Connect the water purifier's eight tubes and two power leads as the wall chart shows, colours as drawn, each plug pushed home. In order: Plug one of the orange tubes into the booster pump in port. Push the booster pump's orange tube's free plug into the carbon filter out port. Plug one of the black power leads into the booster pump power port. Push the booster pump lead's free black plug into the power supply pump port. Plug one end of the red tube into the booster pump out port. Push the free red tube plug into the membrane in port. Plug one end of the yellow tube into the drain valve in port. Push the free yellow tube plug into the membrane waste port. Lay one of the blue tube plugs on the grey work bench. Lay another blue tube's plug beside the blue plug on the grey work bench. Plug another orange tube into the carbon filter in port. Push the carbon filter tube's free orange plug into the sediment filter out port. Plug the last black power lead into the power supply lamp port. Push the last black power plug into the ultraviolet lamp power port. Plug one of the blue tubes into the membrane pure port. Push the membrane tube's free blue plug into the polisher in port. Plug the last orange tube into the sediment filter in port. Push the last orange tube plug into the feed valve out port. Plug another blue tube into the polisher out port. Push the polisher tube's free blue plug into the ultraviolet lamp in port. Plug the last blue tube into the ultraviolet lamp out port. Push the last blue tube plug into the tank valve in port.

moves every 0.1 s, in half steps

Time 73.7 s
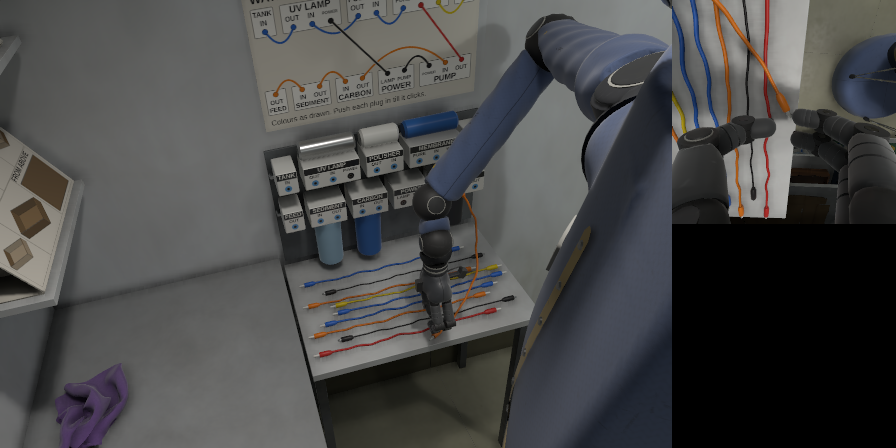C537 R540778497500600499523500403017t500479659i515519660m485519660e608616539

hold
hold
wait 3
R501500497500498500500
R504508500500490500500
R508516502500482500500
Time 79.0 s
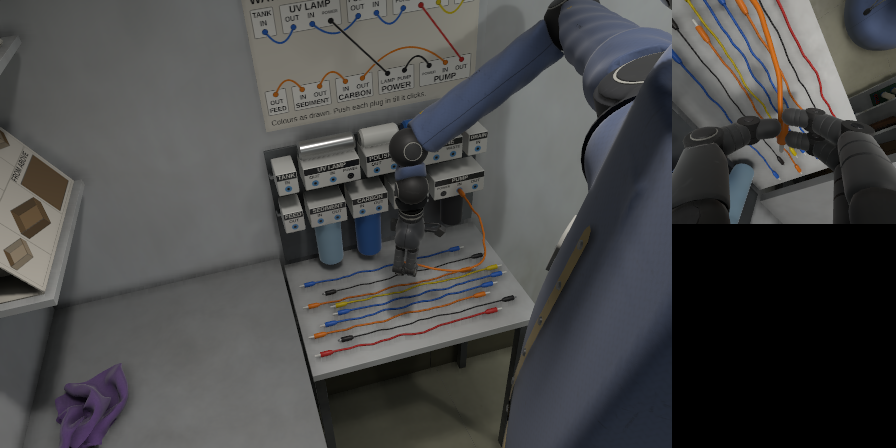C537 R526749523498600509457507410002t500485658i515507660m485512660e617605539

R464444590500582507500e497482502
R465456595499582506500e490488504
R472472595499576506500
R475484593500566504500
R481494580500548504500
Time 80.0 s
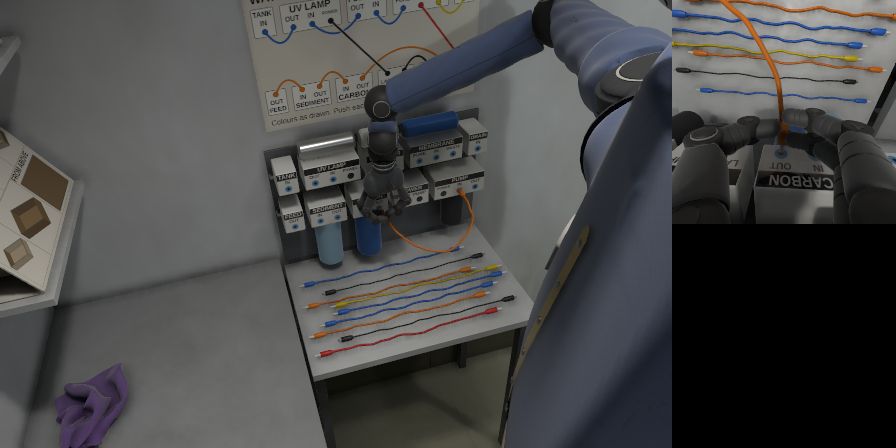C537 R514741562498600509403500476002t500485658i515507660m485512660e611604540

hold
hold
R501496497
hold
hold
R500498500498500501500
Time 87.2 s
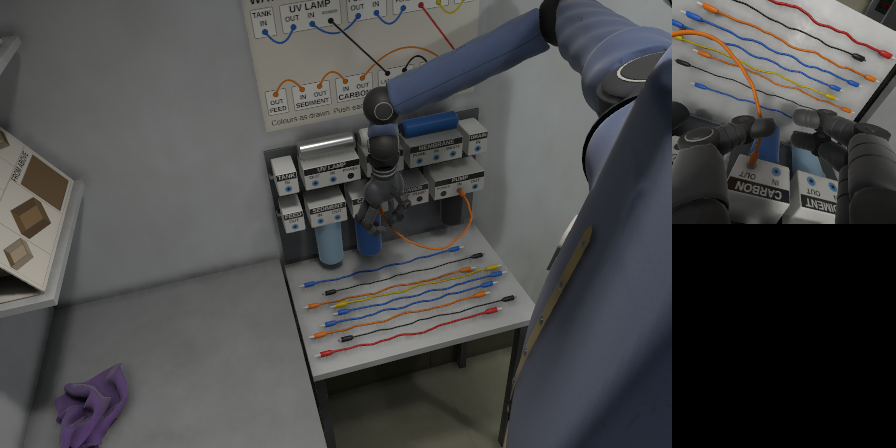C537 R512735541498600507417502444017t500479659i515519660m485519660e613603540

R405510430494434494500
R397528437494432494500
R412550430494428494500
R430564426493430497500
R440570419494430499500e410540488
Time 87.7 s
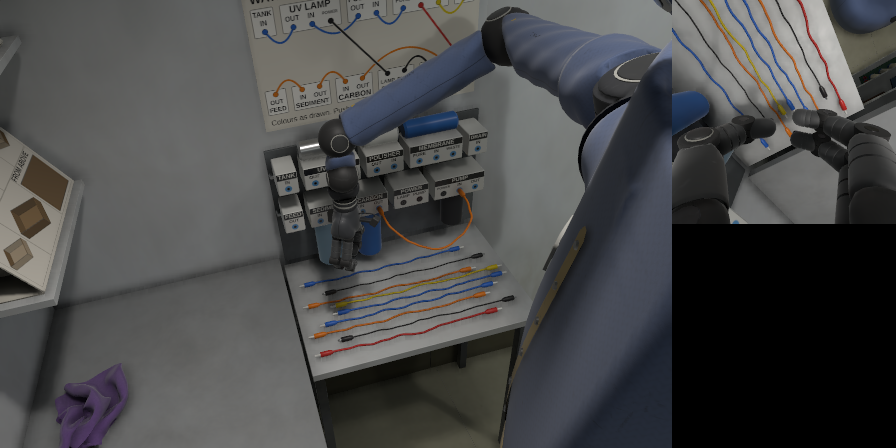C537 R489746525500600501463501407017t500479659i515519660m485519660e585611540

R447576415496434500500e412542484
R450576416495440503500e417542481
R458572420495448503500
R465568428497460502500
R474562443498474501500
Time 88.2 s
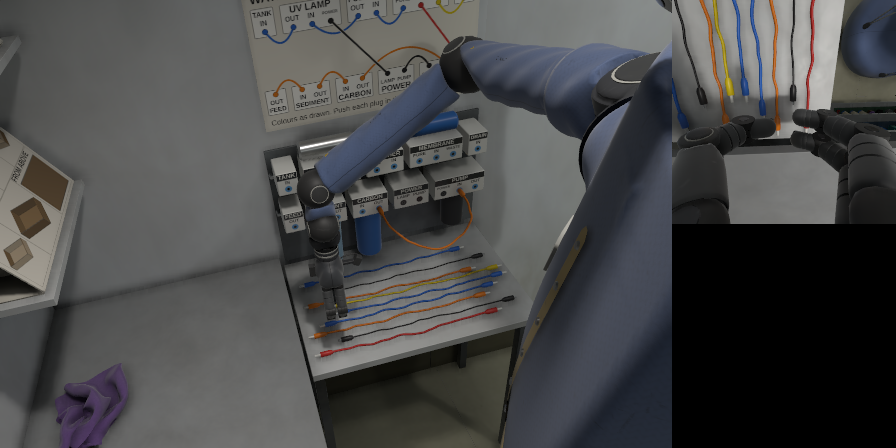C537 R475769502501600496518496402017t500479659i515519660m485519660e562622535

R479554459498484501500
R490546476499492503500
R494534487
R500518493
hold
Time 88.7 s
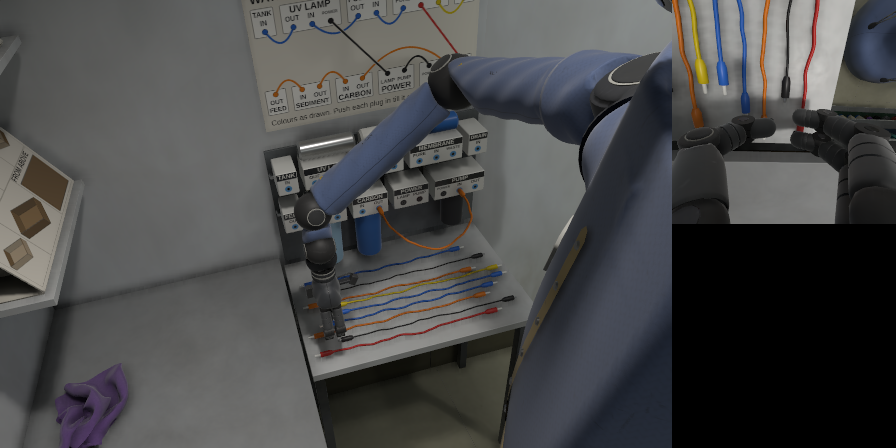C537 R473779498501600496523496403017t500479659i515519660m485519660e556629531

hold
hold
hold
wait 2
R509504499
R522518501
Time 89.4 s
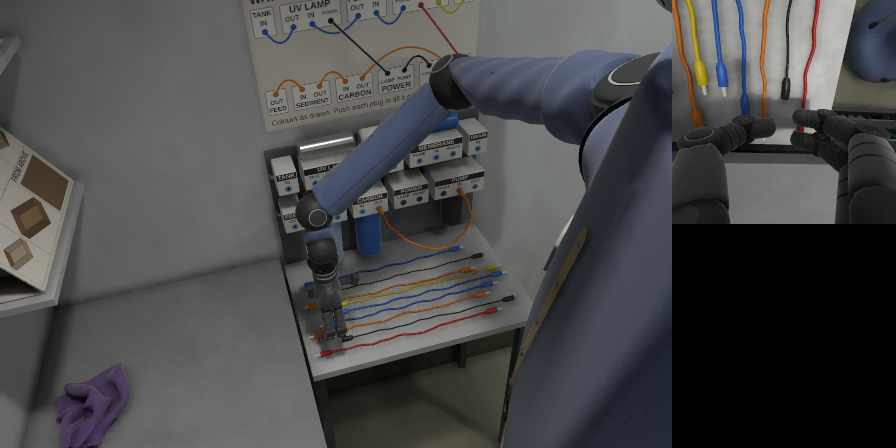C537 R473779498500600496523496403017t500479659i515519660m485519660e556630531

R534530502499500498500
R543536504
R541536505
R537536503500502500500
R523530500
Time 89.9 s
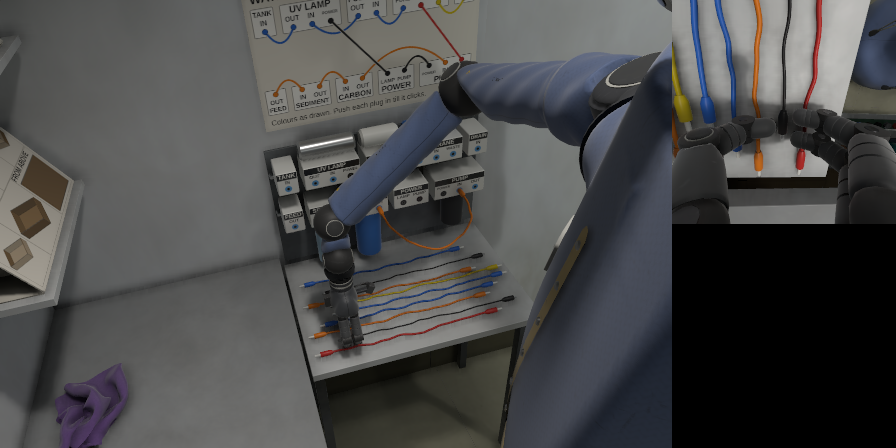C537 R484790499501600495522495403017t500479659i515519660m485519660e561634531

R511522498
R505514497
R502508499
R499504498
R501502497
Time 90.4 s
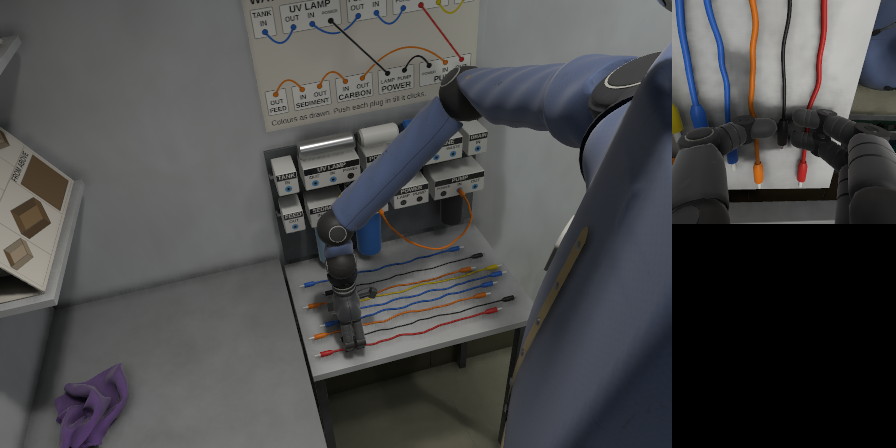C537 R484794499501600495522495403017t500479658i515519660m485519660e561636530

R501502497t500504500i500495500m500495500
hold
Rt500504500m500495500
Rt500504500i500495500m500495500
Rt500504500i500495500m500495500
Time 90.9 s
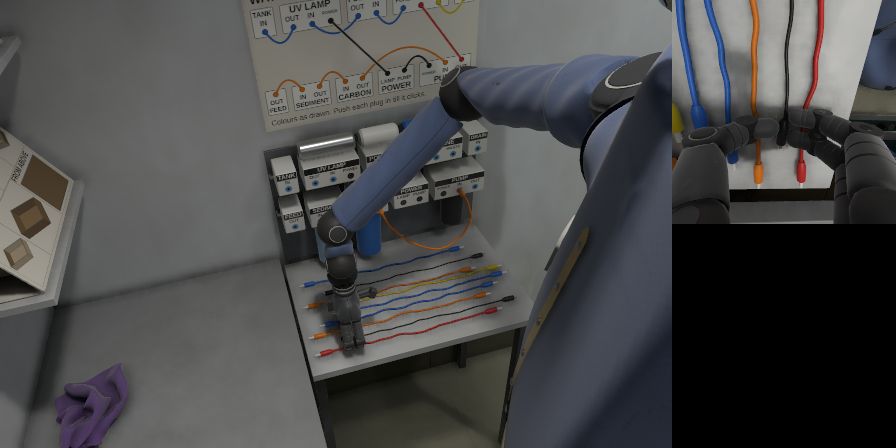C537 R484794499501600495522495403009t500483658i515514660m485514660e561637530

Rt500499500m500500499
Ri500495500m500501499
Ri500495500
Ri500495500
Rt500500501i500499500
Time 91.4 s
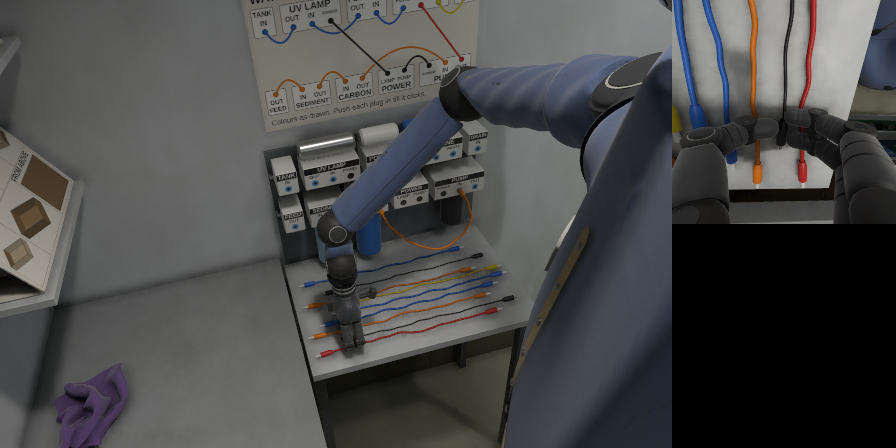C537 R484794499501600495522495403007t500482658i515510660m485514660e561637530

Rt500504499i500498498m500498499
hold
hold
hold
hold
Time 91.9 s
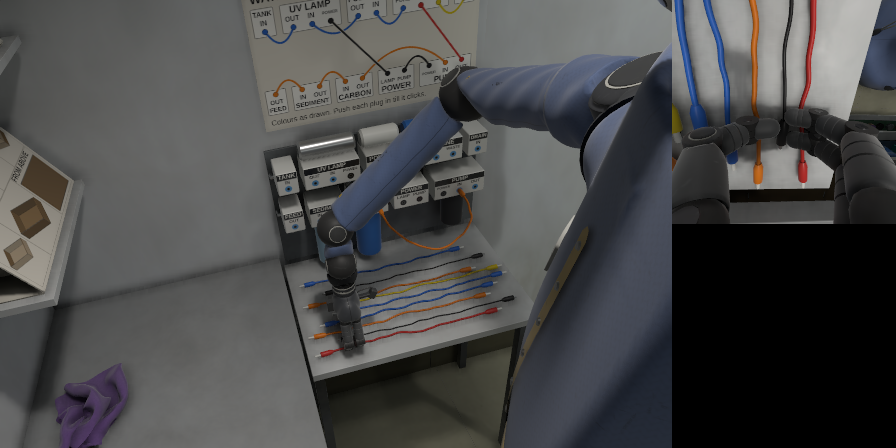C537 R484794499501600495522495403006t500484658i515510660m485514659e561637530

R502500496497500499500
R502500499492500498500t500499500i500502500m500501500
R502500499489500497500t500498501i500507501m500503501
Rt500497501i500508501m500504501
Ri500507500m500504500
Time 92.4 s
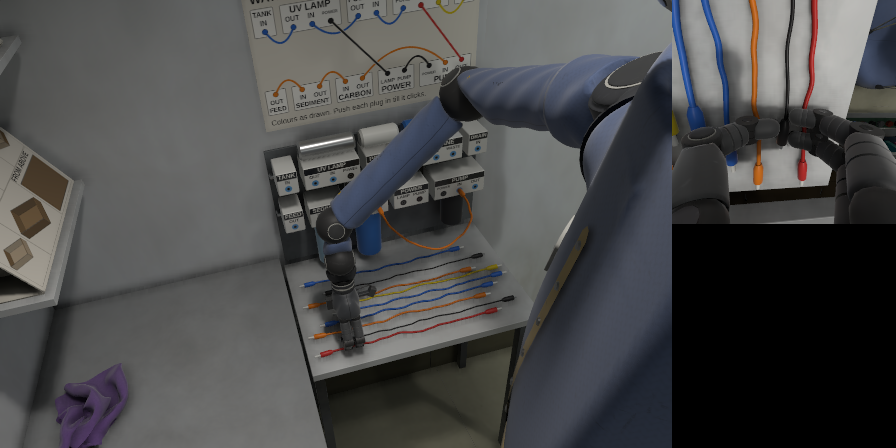C537 R484794499502599490522490403010t500483657i515516660m485517660e562637530

Rt500496502i500503500m500502500
Rt500504502i500495500m500495500
Ri500495500m500495500
Rt500504501i500495500m500495500
Rt500499500i500495500m500500499
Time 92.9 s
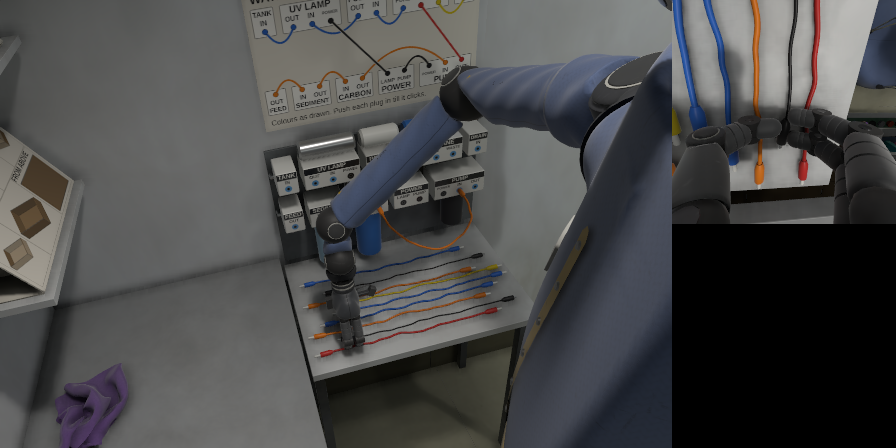C537 R484794500502599490522490403006t500485659i515513660m485515661e562637530

Ri500495500m500501500
Ri500494499
Ri500494499
Ri500494500
Ri500494500
